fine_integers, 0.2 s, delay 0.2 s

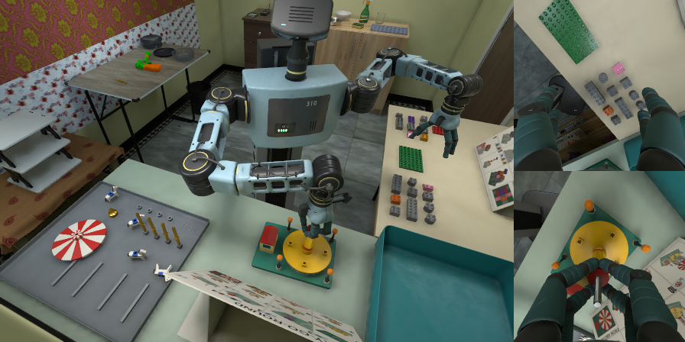R 432 -24 932, 0 0 -100, 99 14 0, 0, tips 20 -7 129, 19 7 130, -19 5 130, -19 -7 130. L 169 505 977, 0 -1 -100, 92 39 0, 112, tips 19 66 131, 19 -66 131, -19 -66 131, -19 66 131. Base. Camera 838 -254 1575, -72 12 -69, 16 99 1
43204,-2412,93156,-20569,-23743,69,0,1987,-702,12885,1857,659,13033,-1857,532,12983,-1857,-727,13014,16929,50550,97673,17283,26147,-77,11170,1856,6604,13107,1857,-6613,13102,-1857,-6612,13102,-1857,6609,13103,0,0,0

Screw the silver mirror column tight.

43172,-2477,93203,-20280,-23992,96,0,1831,259,12418,1857,-1252,11933,-1857,-1255,11948,-1857,1250,11895,16920,50563,97665,17284,26151,-56,11170,1856,6611,13104,1857,-6611,13103,-1857,-6611,13103,-1857,6615,13101,-7,-18,-1
